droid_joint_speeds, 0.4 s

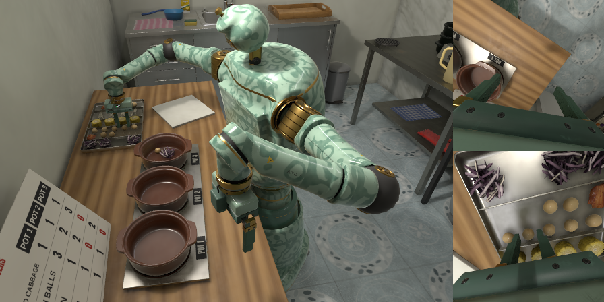R joints 103 73 -106 88 -116 90 -85, 490 -487 36, 0 0 -100, 96 -28 0, 33. L joints 136 81 -101 113 158 -140 88, 400 421 253, 0 0 -100, 0 100 0, 110. Torso joints 245. Base. Camera 613 823 794, -35 -72 -60, -89 45 -1

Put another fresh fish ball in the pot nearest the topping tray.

[-0.09, -0.03, 0.00, -0.04, 0.03, -0.11, 0.04, 0.70, 0.00, 0.00, 0.00, 0.00, 0.00, 0.00, 0.00, 0.00, 0.000, 0.000, 0.000, 0.000]
